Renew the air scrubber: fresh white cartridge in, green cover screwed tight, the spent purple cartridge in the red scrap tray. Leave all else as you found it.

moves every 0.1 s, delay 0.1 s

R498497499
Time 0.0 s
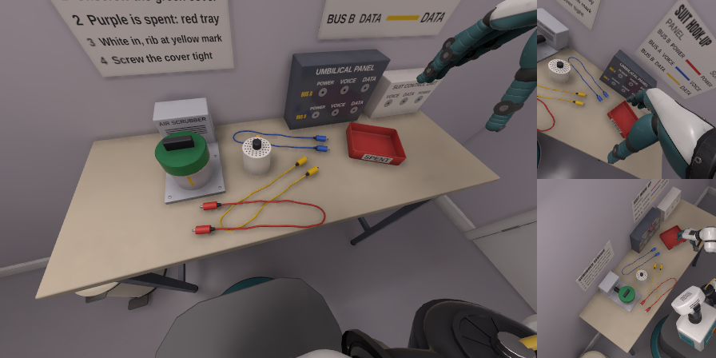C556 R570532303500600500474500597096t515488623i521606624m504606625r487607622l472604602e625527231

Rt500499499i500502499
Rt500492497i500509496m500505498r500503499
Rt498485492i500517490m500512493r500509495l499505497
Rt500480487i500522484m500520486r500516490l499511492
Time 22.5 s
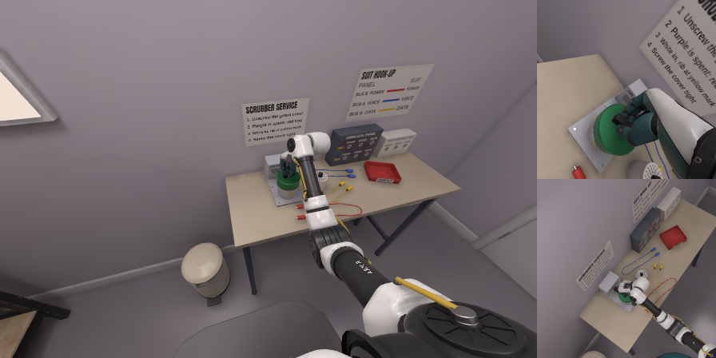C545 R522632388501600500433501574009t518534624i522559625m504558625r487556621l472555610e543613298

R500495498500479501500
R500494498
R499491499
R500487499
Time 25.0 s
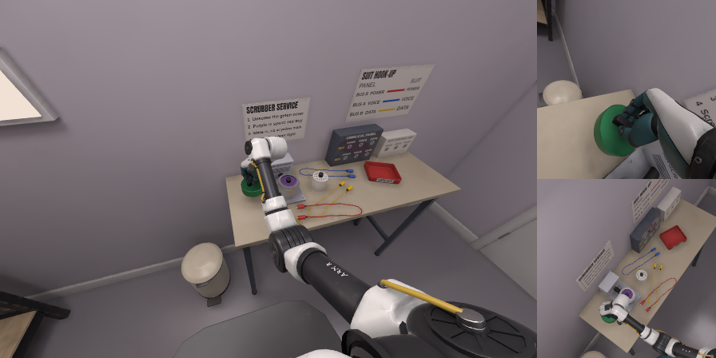C545 R483638380501600499418501557010t515533624i520559625m504558625r487557622l472555610e516611294

R500528499
R499521499
R499513499
R500509498
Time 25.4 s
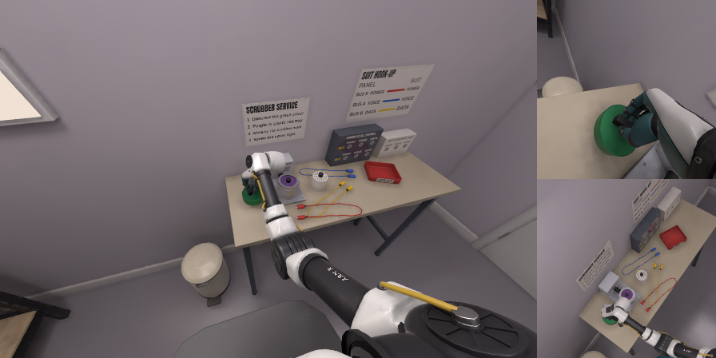C545 R483651380501600499418501557010t515533624i520558625m504558625r487557622l472555610e517614292

hold
hold
hold
R499500499t499514495i500492497m500496498r500498499
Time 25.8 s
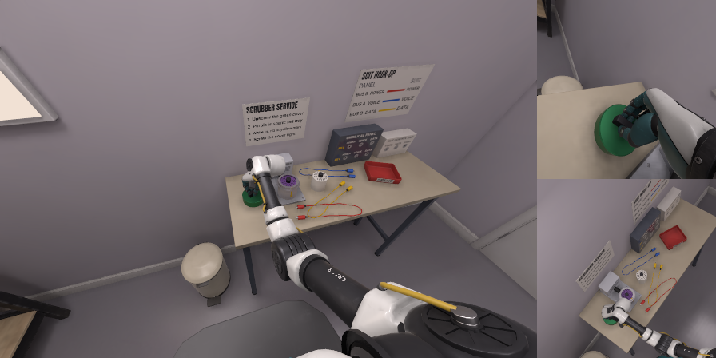C545 R483653381500600500418500557011t515532624i520558625m504558625r487557622l472555610e517614292

Rt501500500i500499500m500499500r500499500
Rt500498500i500502500m500502500r500502500l500502500
Rt500497500i500505500m500505500r500505500l500505500
Rt499491500i500512500m500513500r499514500l500515500
Rt500490500i500511500r500513500l500512500
Rt500495500i500507500m500507500r501508500
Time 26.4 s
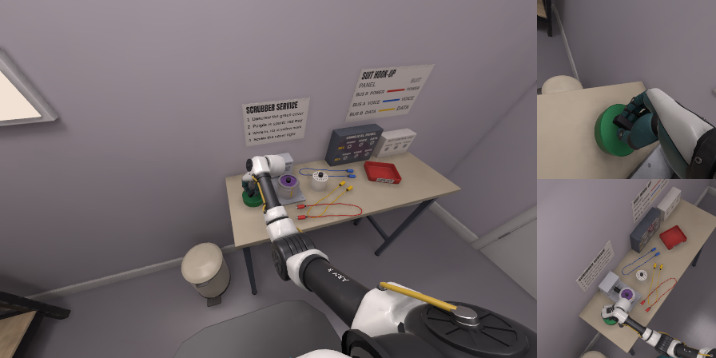C545 R483654380501600500418501557021t515528624i520564625m504564625r487563622l472561610e517614291

Rl500506499
R499494499
R499488499
R499476499i501499500
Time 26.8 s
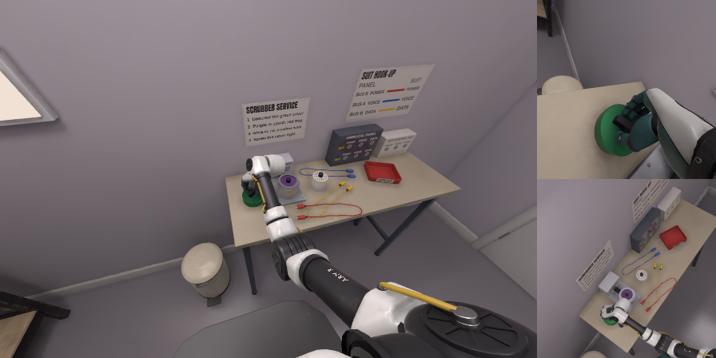C545 R483653380501600499418501557033t515522624i520571625m504571625r488571622l472572609e517614291

R499463499
R502452499
R506448500
R517456503
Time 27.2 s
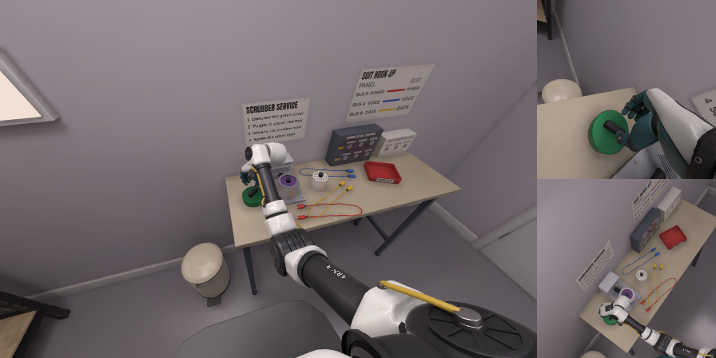C545 R483638380501600500418500557032t515523624i521570625m504571625r488571622l472573609e516612293

R533468507
R548483509
R558491511
R559496511
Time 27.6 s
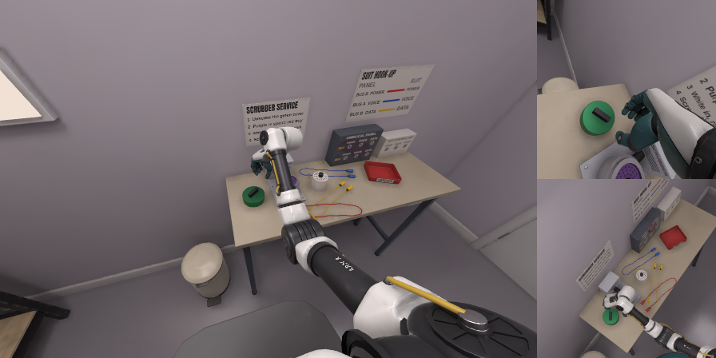C545 R495628383501600500418501557032t515523624i521570625m504571625r488571622l472573609e524609299

R556497510
R546498508
R537498506
R524501504
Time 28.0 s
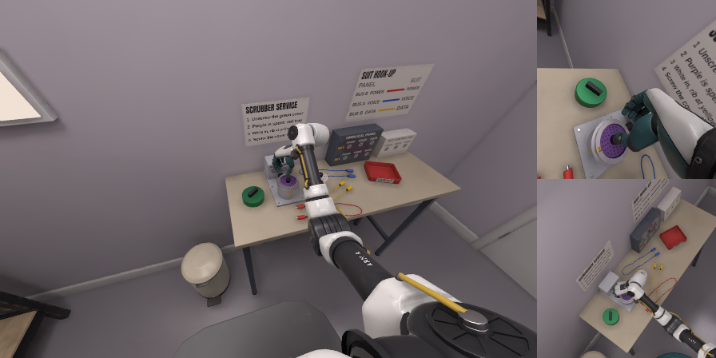C545 R517627387501600500418501557032t515523624i521570625m504571625r488571622l472573609e540609303

R513505502
R504506500
hold
hold
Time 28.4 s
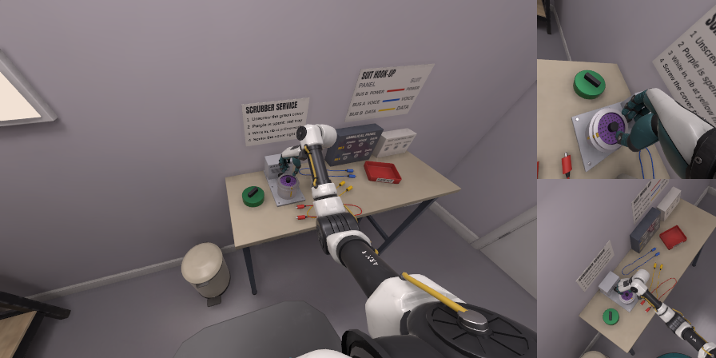C545 R524629389500600499418501557032t515523624i521570625m504571625r488571622l472573609e546608303

hold
R499505497
R499512497501500500500
R499519497
R499520497
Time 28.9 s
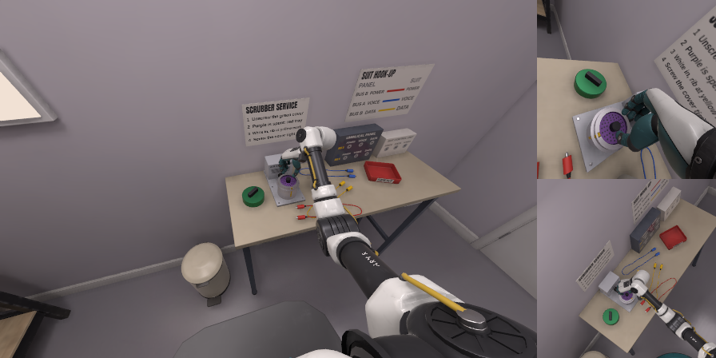C545 R524632388501600500418501557032t515523624i521570625m504571625r488571622l472573609e546609302

R499517498
R499512498
R499506499
hold
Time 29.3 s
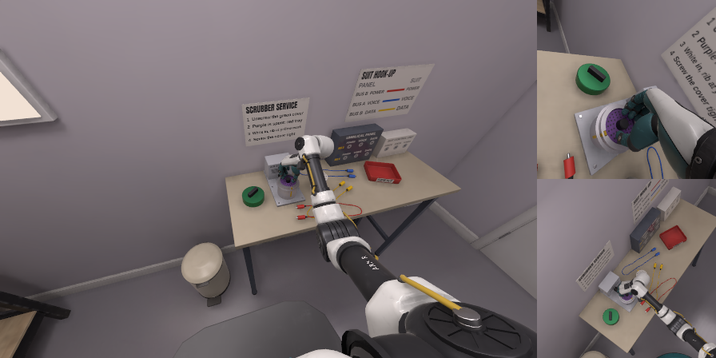C545 R523639388500600500418500557032t515523624i521570625m504571625r488571622l472573609e546612300

R500498499
Rt500504501i500495500m500495500r500495500l500495500
hold
Rt500504500i500495500m500495500r500495500l501494500
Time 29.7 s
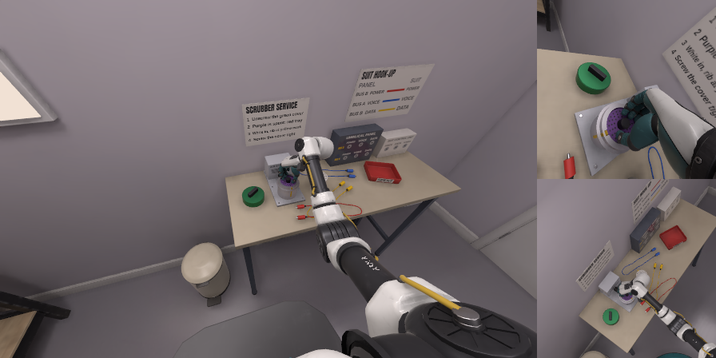C545 R524640388500600500418500557028t515524624i521567626m504568625r488568622l472570609e546612300

Rt500506500i500495500m500495500r500495500l501495500
Rt500506500i500495500m500495500r500495500l500495500
Ri500494500m500495500r500495500l500496500
Rt500501500i500498500m500495500r500495500l500496500
